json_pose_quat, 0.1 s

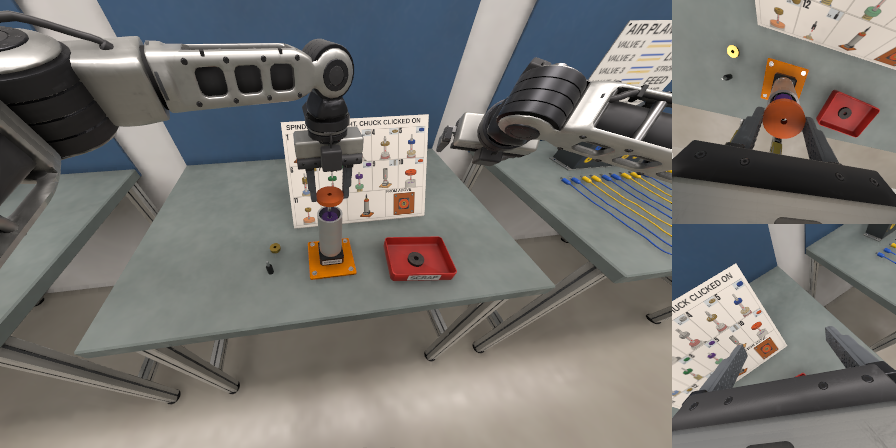R 548 -278 285, 73 -23 -65, -30 -95 0, 110. L 481 13 228, 0 0 -100, 17 -99 0, 54. Base. Head 0 46. Camera 121 0 509, 70 0 -72, 0 -100 0
{"right": {"position": [0.548, -0.278, 0.285], "rotation": [0.064, 0.897, -0.137, 0.416], "gripper": 0.110}, "left": {"position": [0.481, 0.013, 0.228], "rotation": [0.002, 0.996, 0.085, -0.002], "gripper": 0.054}, "base": [0.000, 0.000, 0.000], "head": [-0.001, 0.802]}

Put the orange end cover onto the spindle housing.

{"left": {"position": [0.481, 0.013, 0.223], "gripper": 0.042}, "head": [-0.002, 0.801]}
